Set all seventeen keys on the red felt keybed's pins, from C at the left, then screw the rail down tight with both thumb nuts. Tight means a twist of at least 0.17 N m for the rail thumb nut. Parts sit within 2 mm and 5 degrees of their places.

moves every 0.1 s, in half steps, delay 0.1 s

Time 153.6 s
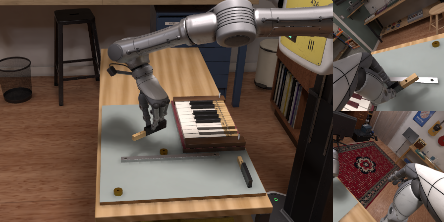C530 R477576613501600498408500460104t509490633i525612635m507613635r489613631e520574691 L495676532501600499427501568000t517462634i517440635m507452568r489454561e550590519

L557500522503428496500t500487496
L556500520503428496500t500487496e512514455
L558500520503428496500t500487496
L556500520504428498500t500487496
L556500520504426498500t500487496
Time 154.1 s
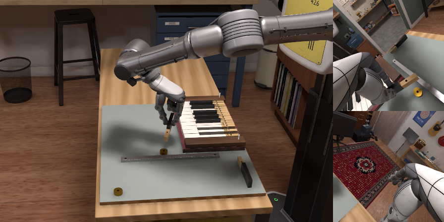C530 R477575613501600498408500460104t509490633i525612635m507613635r489613631e520573692 L509676537502600500400502508000t517462634i517439636m507452568r489454560e553592506

L556500520504426498500t500488496
L556500520504428498500t500488496
L556498520505426497500t500488496
L556498520506426499500t500487496
L556498520504428500500t500487496
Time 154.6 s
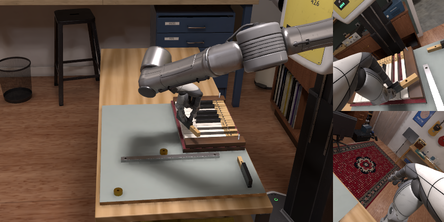C530 R477576613501600498408500460104t509490633i525612635m507613635r489613631e520573692 L524676542501600502418502443000t517462634i517439636m507452568r489454560e563592483

L556498520504428500500t500488496e555490428
L556500520505428502500t500488496i502513495
L554500521505428502500t500488496
L554502521505428502500t500488496
L550504518505436502500t500487496
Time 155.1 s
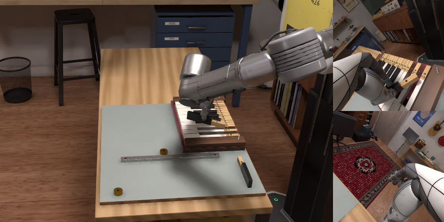C530 R477576613501600498408500460104t509490633i525612635m507613635r489613631e520573692 L539676547497600504472503404000t517462634i517440635m507452568r489454560e577587465

L544506515503444501500t500487496
L529514511503462501500t500487496
L516518506503480501500t500487496
L507514501t500487496
Lt500487496
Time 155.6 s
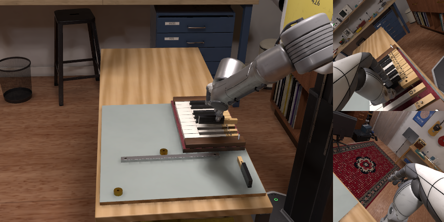C530 R477576614501600498408500460104t509490633i525612635m507613635r489613631e520573692 L548680551494600504514504401000t516462634i517440635m507452568r489454560e581580463

Lt500487496
Lt500487496
L504498500t500487496
L504502500499500503500t499487496
L504508498498498505500t499487496
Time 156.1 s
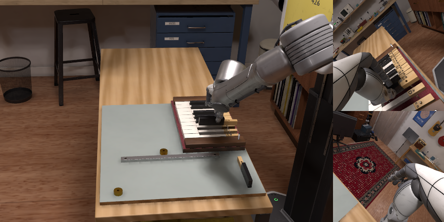C530 R477575613501600498408500460104t509490633i525612635m507613635r489613631e520573692 L549680551494600504515505401000t516462634i517440635m507452568r489454560e581580463

L504508498500498504500t499487496
L504508500500500504500t499487496i502512496
L506510499t499487496
L504510500499500503500t499487496
L503512501500500500500t499487495
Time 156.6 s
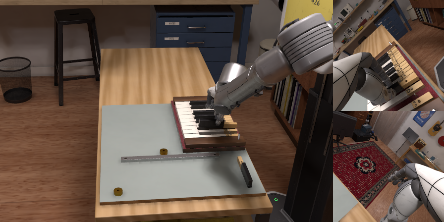C530 R477576613501600498408500460104t509490633i525612635m507613635r489613631e520573692 L549683551491600503515504401000t517462634i517439636m507452568r489454560e580581464

L502512499501500497500t499487496
L501512497501500493500t499487496
L499510498501500493500t499488496i502513495
L500508500501500493500t499487496
L502506499502500495500t499487496
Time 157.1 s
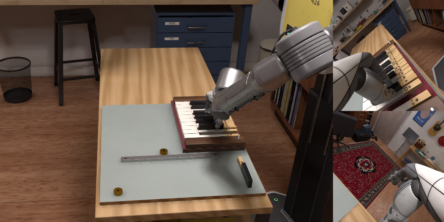C530 R477576613501600498408500460104t509490633i525612635m507613635r489613631e520573692 L548686551495600504515504401000t517462634i517439636m507452568r489454560e580585463

Lt499487496
Lt499487496
Lt499487496
Lt499487496
Lt499490497i501509497
Lt500497499i501503499
Lt500501500i500499500
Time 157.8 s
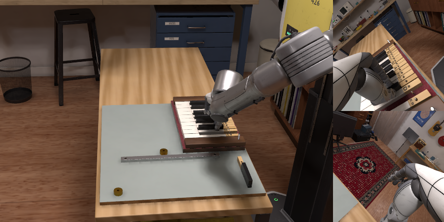C530 R477576613501600498408500460104t509490633i525612635m507613635r489613631e520573692 L548687551497600504515505401000t516462634i517440635m507452568r489454560e580587463

hold
Lt500501500i500499500
Lt500501500
Lt499503500i499497500
hold
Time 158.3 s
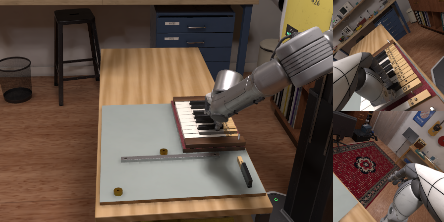C530 R477576613501600498408500460104t509490633i525612635m507613635r489613631e520573692 L548687551497600504515505401003t516464634i517438636m507452568r489454560e580587463

Li500497500m500500501r500501501
Lt500499500i500498500m500501505r500502505
Lt500499500i500498500r500501506
L503494501t500500499i499498500m500500505r500501506
L504486498t500501500m500500504r500501506
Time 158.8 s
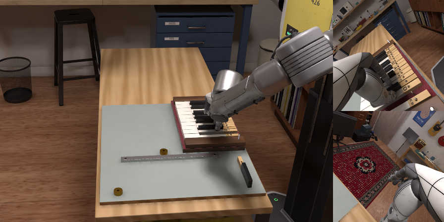C530 R477576613501600498408500460104t509490633i525612635m507613635r489613631e520573692 L548687551497600504515505401006t516466634i517434636m507453572r489456564e580587463

L507474490498508501500m500499504
L510466478499520503500m500499504r500501503
L517472457499540507500m500500502
L526486437499558512500m500500502r500500501
L530496427501566511500
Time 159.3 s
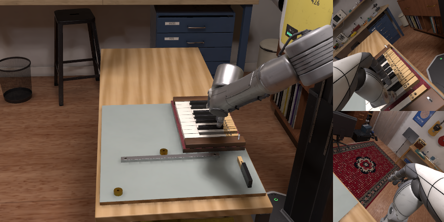C530 R477576614501600498408500460104t509490633i525612635m507613635r489613631e520573692 L550681546495600504499504400009t516467634i516432636m507452577r489457571e585586458

L531500424502570508500m500500502
L529500425501570506500
L527500426501570506500
L527500426500570504500m500501501
L528500423502570504500
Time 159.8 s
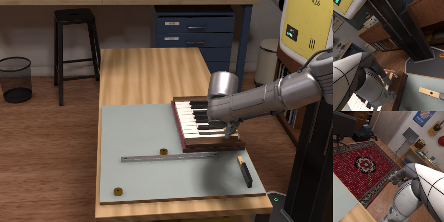C530 R477575613501600498408500460104t509490633i525612635m507613635r489613631e520573692 L556681526490599511439503421008t516467634i516432636m507452579r489457571e596591451

L528500423501570502500
L529502425498570501500
L526506433498562501500e488486508
L521514446498552501500
L514522465497534499500
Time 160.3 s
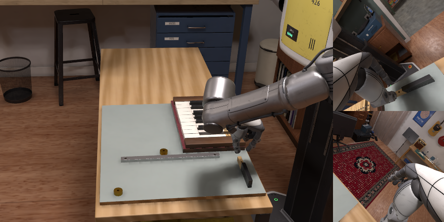C530 R477575613501600498408500460104t509490633i525612635m507613635r489613631e520573692 L562681507495598518404501472008t516467634i516432636m507453580r489457571e597588450

L508528483497516499500
L505520496
hold
hold
hold
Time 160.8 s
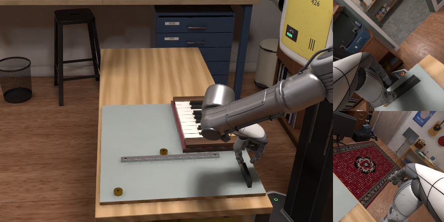C530 R477576613501600498408500460104t509490633i525612635m507613635r489613631e520573692 L564686502499598518401501488008t516467634i516432636m507453580r489457571e596590451

L500508500
L499518498500502500500
L501522497
L501520497
L502516499
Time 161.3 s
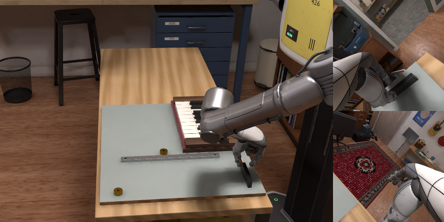C530 R477576613501600498408500460104t509490633i525612635m507613635r489613631e520574692 L564689502499598518401501489008t516467634i516432636m507453580r489457571e594592452

L503510501t500498500i500503500
Lt501494500i501506500
L502500499i501506500
Lt501495500i501507500
Lt500499500i500504500
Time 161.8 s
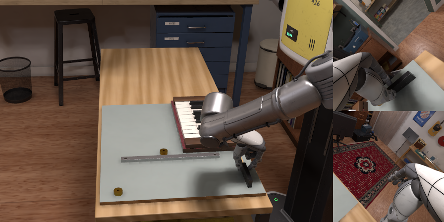C530 R477575613501600498408500460104t509490633i525612635m507613635r489613631e520573692 L564692502499598518401501489002t516463635i517437636m507453580r489457571e594594452

Lt501495498i501506498m500500499
Lt501489496i502510495m500500497r500500497
Lt501485495i502513494m500500496
Lt501486495i502512495r500500497
L503492501t501487496m500500497r500500497
